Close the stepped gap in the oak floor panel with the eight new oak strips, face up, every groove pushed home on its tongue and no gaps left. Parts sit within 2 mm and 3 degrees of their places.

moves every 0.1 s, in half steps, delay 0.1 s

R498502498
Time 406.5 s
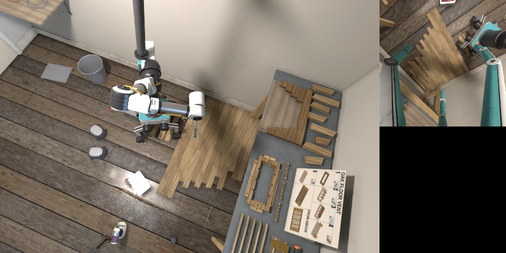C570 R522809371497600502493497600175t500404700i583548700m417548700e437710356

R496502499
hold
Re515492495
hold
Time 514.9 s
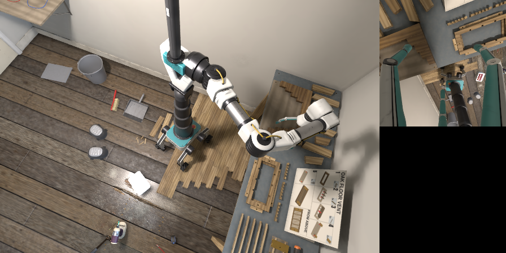C570 R665786342502600491404499473175t500404700i583548699m417548700e596717293

R516498480 B449511432
B448510430
R525504482 B451509434
B459507444
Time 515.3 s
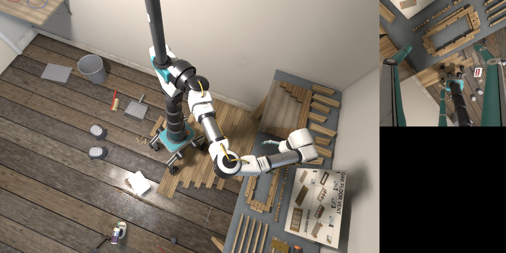C570 R631785304501600492400500491175t500404700i583548699m417548700e557717268

B470506459
R529502473 B484503477
R531502475
R531502473
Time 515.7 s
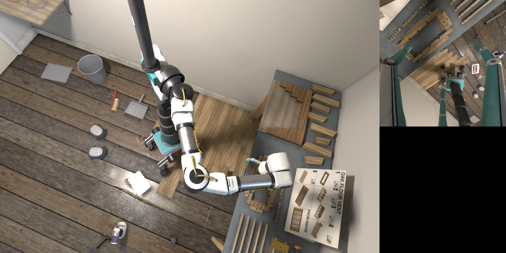C570 R606786282500600492400500503175t500404700i583548699m417548700e529717255

R526502470
R519500467
hold
hold
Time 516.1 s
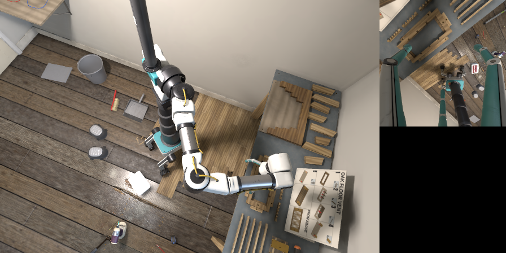C570 R608786281500600492400500503175t500404700i583548699m417548700e529717255

R521500473
R519500473 B505497500
B516491500
B531483499
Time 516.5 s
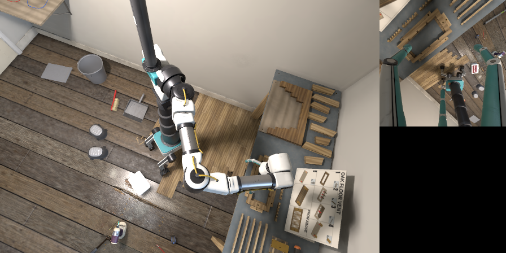C570 R608786282500600492400500503175t500404700i583548699m417548700e529717256

B543474495
R542508497 B546466486
R541502509500512502500 B535458473
B516458472
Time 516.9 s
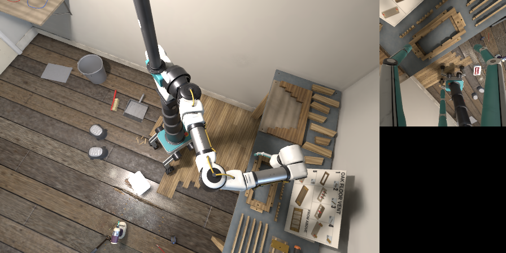C570 R626786293500600493400500496175t500404700i583548699m417548700e553717267

hold
R490494472
R477486515502500498500
R481484562498492498500
